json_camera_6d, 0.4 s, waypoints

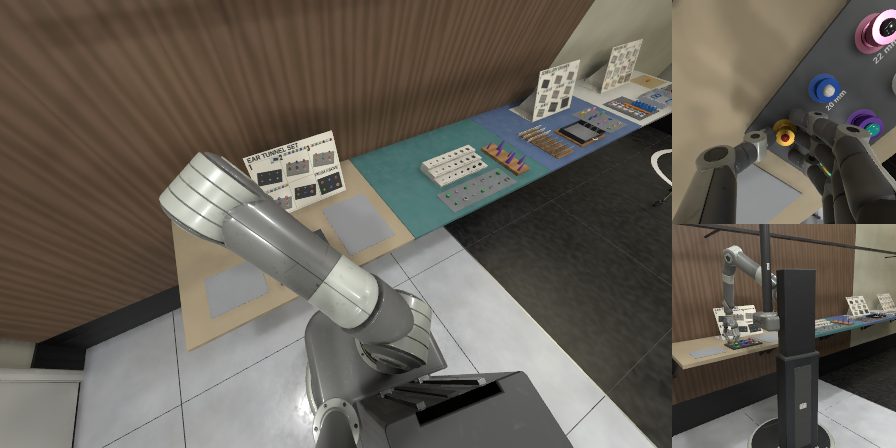R -234 115 929, 0 57 82, 90 36 -26, 22, tips 0 -22 176, 30 16 177, 0 23 178, -30 17 178. Base. Camera 871, 0 -57 -82
{"arm": {"position": [-0.234, 0.115, 0.929], "rotation": [0.444, -0.733, 0.515, 0.896, 0.364, -0.255], "gripper": 0.022, "thumb": [0.000, -0.022, 0.176], "index": [0.030, 0.016, 0.177], "middle": [0.000, 0.023, 0.178], "ring": [-0.030, 0.017, 0.178]}, "base": [0.000, 0.000, 0.000]}

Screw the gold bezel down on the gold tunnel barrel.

{"arm": {"position": [-0.234, 0.116, 0.929], "rotation": [0.531, -0.693, 0.488, 0.848, 0.435, -0.305], "gripper": 0.028, "thumb": [0.000, -0.026, 0.176], "index": [0.030, 0.020, 0.177], "middle": [0.000, 0.027, 0.179], "ring": [-0.030, 0.021, 0.178]}, "base": [0.000, 0.000, 0.001]}
